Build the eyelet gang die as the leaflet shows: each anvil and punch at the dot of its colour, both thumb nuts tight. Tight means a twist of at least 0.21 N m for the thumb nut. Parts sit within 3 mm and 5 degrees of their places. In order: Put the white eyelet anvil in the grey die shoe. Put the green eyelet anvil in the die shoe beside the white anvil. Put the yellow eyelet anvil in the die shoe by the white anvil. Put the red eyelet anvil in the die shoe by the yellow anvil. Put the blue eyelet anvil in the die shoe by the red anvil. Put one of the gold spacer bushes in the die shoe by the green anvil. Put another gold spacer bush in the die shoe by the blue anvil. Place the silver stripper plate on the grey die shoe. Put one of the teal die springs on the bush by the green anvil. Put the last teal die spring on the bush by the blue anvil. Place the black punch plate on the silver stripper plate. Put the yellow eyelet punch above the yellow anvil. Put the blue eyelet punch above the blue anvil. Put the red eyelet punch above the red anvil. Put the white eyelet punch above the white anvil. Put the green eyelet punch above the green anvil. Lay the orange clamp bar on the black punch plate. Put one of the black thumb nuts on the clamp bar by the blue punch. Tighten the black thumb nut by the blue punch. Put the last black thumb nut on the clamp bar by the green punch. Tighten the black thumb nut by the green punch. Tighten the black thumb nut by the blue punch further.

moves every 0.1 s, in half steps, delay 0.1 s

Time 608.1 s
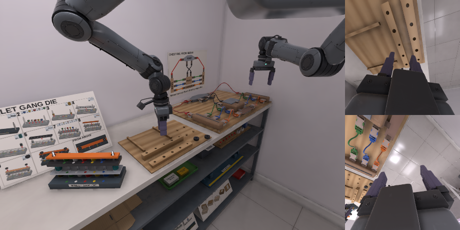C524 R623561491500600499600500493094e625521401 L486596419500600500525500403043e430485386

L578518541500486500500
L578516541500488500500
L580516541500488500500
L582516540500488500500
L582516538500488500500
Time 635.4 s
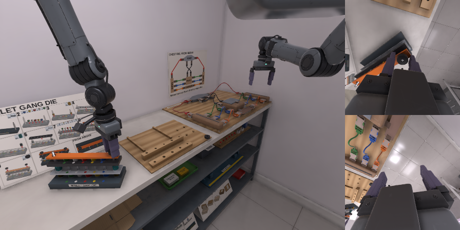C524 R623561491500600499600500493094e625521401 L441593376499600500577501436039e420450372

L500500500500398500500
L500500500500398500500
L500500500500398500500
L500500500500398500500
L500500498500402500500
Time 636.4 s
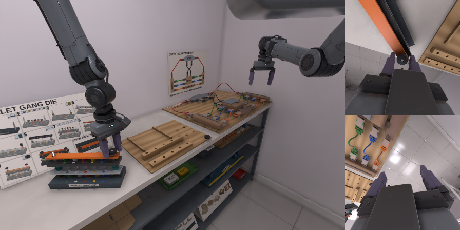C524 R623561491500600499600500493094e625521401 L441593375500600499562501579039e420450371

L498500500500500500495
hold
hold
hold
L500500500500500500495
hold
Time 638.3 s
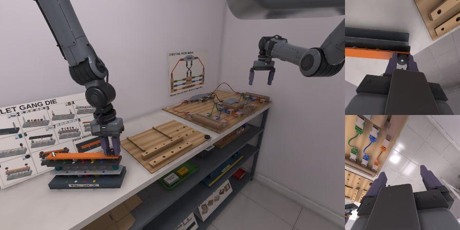C524 R623561491500600499600500493094e625521401 L441593376499600500598501481029e420450372

L498500500500604500500
L498500500500604500500
L498500500500602500500
L498500500500602500500
L498500500500602500500
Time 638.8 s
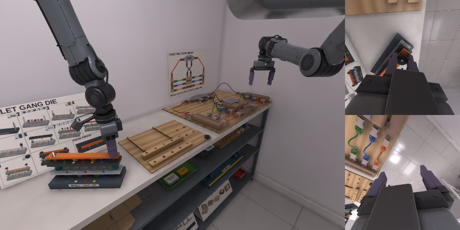C524 R623561491500600499600500493094e625521401 L441593376500600500539500408028e420450372

L498500500500604500500
L498500500500604500500
L498500500500602502500
L498500500500602502500
L498500502500602500500
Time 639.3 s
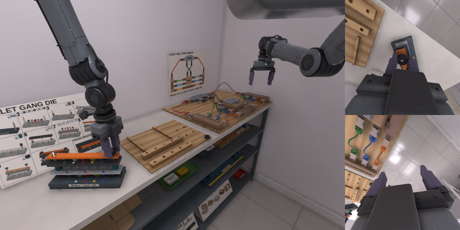C524 R623561491500600499600500493094e625521401 L442593376500600500437500422028e420450372

L498500502500602500500
L498500502500604500500
L498500502500604500500
L498500502500602500500
L498500502502602500500
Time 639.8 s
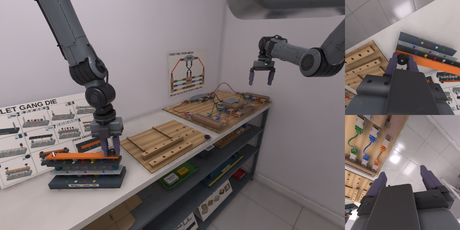C524 R623561491500600499600500493094e625521401 L442593376500600500400500499028e420450373

L498500500502604500500
L500500500500604500500
L500500500500598500500
L500500500500576500500
L500500500500550500500
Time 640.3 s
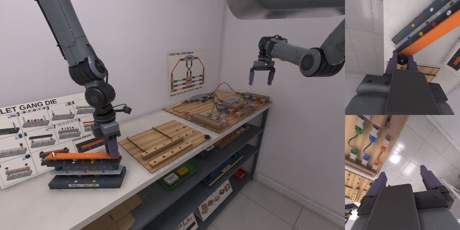C524 R623561491500600499600500493094e625521401 L441593376501600500442500581028e420450373

L500500500500526500500
hold
hold
L500500500500500500514
L500500500500500500510
hold
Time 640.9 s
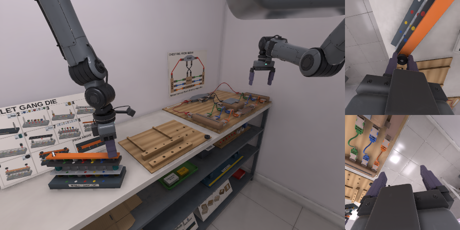C524 R623561491500600499600500493094e625521401 L441593376501600500463500593028e420450373

hold
hold
hold
hold
hold
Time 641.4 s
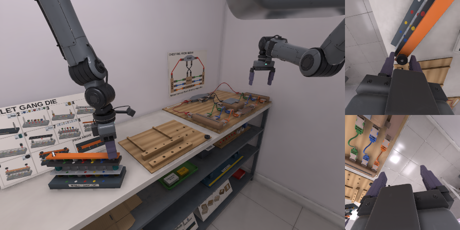C524 R623561491500600499600500493094e625521401 L441593376500600500463500593042e420450373

hold
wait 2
L500500500500454500500
L500500502500410500500
L500498502500396500500
L500498500500394500500
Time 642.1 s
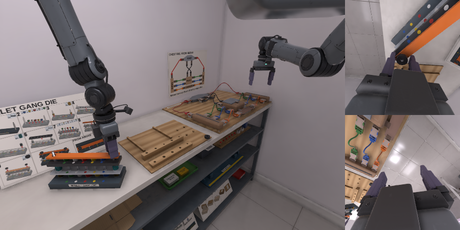C524 R623561491500600499600500493094e625521401 L441593376501600500434500575038e420450373

L500500500500394500500
L502500500500394500500
L500500500500394500500
L500500500500394500500
L500500500500394500500
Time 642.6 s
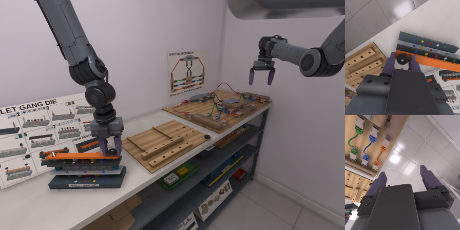C524 R623561491500600499600500493094e625521401 L441593376500600500403501475038e420450372

L500500500500394500500
L498500500500394500500
L498500500500394500500
L500500500500394500500
L502500500500394500500
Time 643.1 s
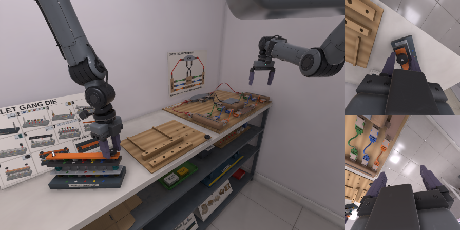C524 R623561491500600499600500493094e625521401 L441593376500600501470501405038e420450372

L502500500500394500500
L500500500500394500500
L500500500500394500500
L500500500500394500500
L500500500500394500500
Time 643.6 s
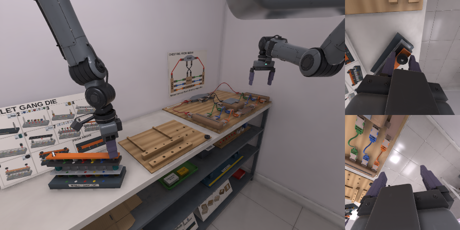C524 R623561491500600499600500493094e625521401 L441593376499600501557501418038e420450372

L500500500500394500500
L500498500500394500500
L500498500500394500500
L500500500500394500500
L500500498500394500500
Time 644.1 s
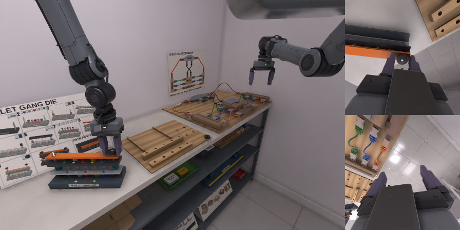C524 R623561491500600499600500493094e625521401 L441593376499600500600501504038e420450372

L498500500500394500500
L498500502500398500500
L500500500500422500500
L502500498500448500500
L500500500500474500500
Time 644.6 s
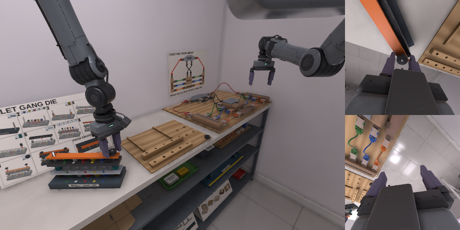C524 R623561491500600499600500493094e625521401 L441593376500600499557501582038e420450371

L500500500
hold
hold
L500500500500500500495
hold
hold
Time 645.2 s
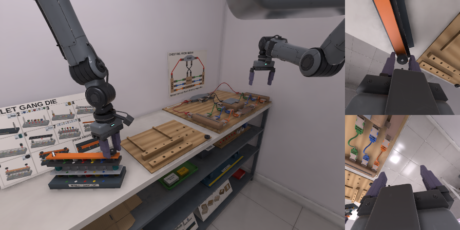C524 R623561491500600499600500493094e625521401 L441593375500600499547501588038e420450371

L500500500500500500495
hold
L500500500500500500495
hold
L500500500500500500495
hold
L500500500500500500504
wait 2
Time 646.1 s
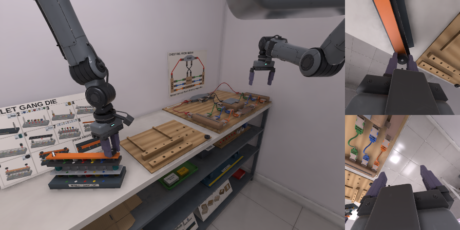C524 R623561491500600499600500493094e625521401 L441593375500600499547501588028e420450371

L500500500500534500500
L500500500500568500500
L500500500500580500500
L500500500500580500500
L500500500500580500500
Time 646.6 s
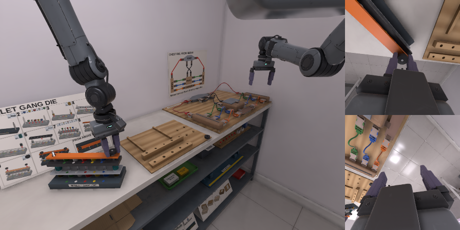C524 R623561491500600499600500493094e625521401 L441593375499600499583501556027e420450371

L498500500500578500500
L500500500500562500500
L500500500500540500500
L500500500500520500500
hold
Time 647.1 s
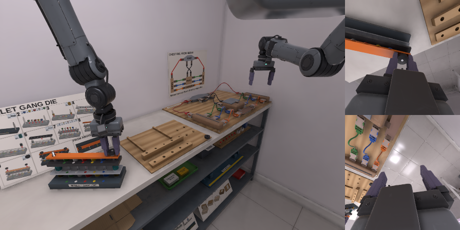C524 R623561491500600499600500493094e625521401 L441593376499600500600501504027e420450371

hold
L500500500500512500500
L500500500500526500500
L500500500500532500500
L500500500500530500500
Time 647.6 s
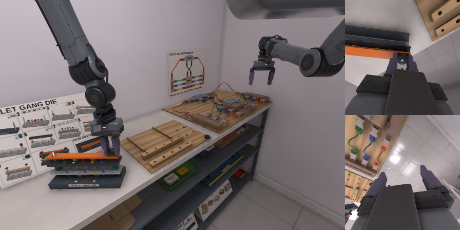C524 R623561491500600499600500493094e625521401 L441593376499600500600501490027e420450372

L500500500500518500500
hold
hold
L500502500500514500500
L500502500500528500500
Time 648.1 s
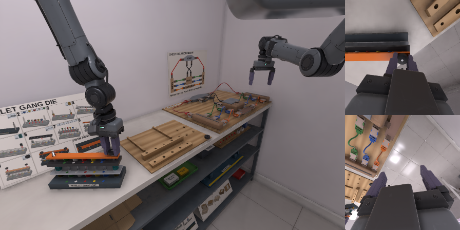C524 R623561491500600499600500493094e625521401 L441593376499600500597501475027e420450372

L500500500500532500500
L500500500500530500500
L500500500500518500500
hold
hold
